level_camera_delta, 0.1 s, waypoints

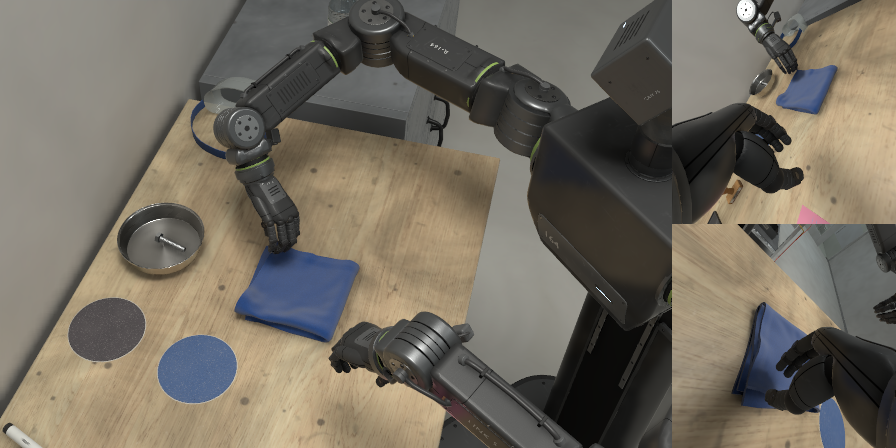R -99 1112 930, -14 98 -13, 74 2 -67, 24, tips 13 21 104, 17 58 105, 3 58 105, -11 58 102, -23 60 92. L 47 1004 607, 0 100 0, 64 0 -77, 30, tips 13 -18 104, 18 -61 105, 3 -61 105, -10 -61 102, -23 -63 92. Camera 1175, 0 76 65, 100 0 0

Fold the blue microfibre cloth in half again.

R498538501500500500499t499499500i500500500m500500500r500500500l500500500 L500500500500499500500t500500500i500501500r500500500l500500500
